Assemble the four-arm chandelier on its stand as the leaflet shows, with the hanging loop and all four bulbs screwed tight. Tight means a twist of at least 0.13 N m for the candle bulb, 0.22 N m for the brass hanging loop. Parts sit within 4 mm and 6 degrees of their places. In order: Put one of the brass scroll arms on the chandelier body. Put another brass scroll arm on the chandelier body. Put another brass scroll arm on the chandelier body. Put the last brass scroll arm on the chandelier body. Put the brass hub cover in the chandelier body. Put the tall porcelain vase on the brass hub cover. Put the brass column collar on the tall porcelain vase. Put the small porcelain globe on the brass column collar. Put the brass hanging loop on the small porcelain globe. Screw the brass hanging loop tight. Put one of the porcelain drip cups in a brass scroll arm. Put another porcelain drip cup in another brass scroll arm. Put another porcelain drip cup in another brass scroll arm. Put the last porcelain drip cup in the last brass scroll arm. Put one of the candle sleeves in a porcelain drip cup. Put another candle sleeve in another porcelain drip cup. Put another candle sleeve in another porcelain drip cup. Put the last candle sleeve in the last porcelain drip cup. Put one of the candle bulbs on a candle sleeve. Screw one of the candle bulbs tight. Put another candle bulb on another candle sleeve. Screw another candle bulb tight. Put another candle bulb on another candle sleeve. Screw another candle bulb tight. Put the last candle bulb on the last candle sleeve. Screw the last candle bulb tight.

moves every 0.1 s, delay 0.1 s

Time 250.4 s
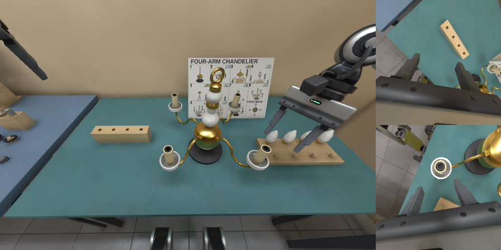C546 R564568302473594479435499576064e624519259 L411532311492597521577493564076e374512251 E500546

R555515521507491496500
R555515522506492495500e503505492
R555515522506492495500e502502494
R555516522506491495500e501502497
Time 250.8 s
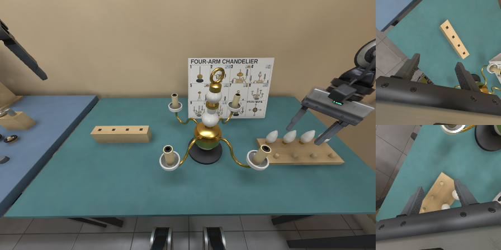C546 R588574312481597485426496567064e626523254 L411532311492597521577493564076e374512251 E500546

R555516522506491495500e500502501
R555515522506491495500
R555515522506491495500
R556515523505491494500
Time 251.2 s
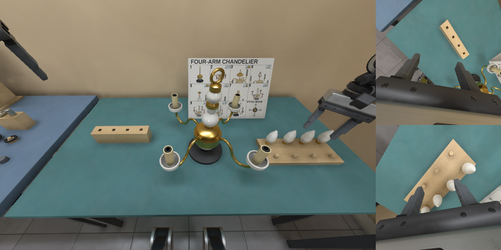C546 R612581321488599491417495556064e626524254 L411533311492597521577493564076e374512251 E500546

R555515523505491494500
R552515521505491494500
R547513519505492495500
R536509515504494496500
